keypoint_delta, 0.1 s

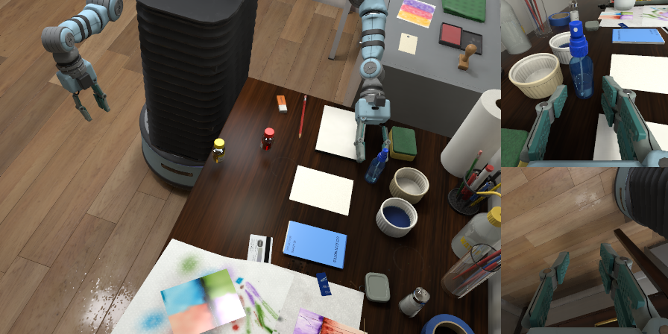R -341 993 926, 25 97 -8, 65 -10 75, 44. L 422 913 761, 1 46 -89, -100 8 3, 50. Camera 1712, 8 79 60, 99 -11 0

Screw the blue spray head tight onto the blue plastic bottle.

R500500500 L508498500489505506489507500
